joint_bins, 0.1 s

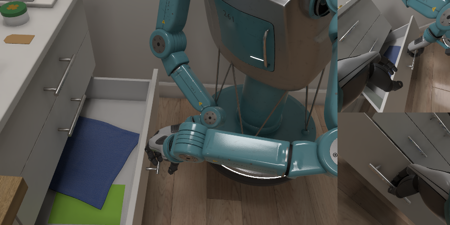R joints 45 2 -94 69 -24 -104 131, 429 -77 338, 24 -22 -94, 72 -61 33, 1, tips 16 43 123, 20 60 125, 5 59 125. L joints 72 35 -71 97 75 -54 -37, 529 63 500, -1 0 -100, -5 100 0, 33, tips 15 -23 125, 21 -71 125, 4 -71 126. Torso joints 21. Camera 862 479 1227, -45 -54 -71, -76 65 -1

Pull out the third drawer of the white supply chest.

124 122 126 125 128 126 130 0 128 128 128 128 128 128 128 128 128 130 120 127 119 130 127 122 87 128 128 128 128 128 128 128 128 128 128
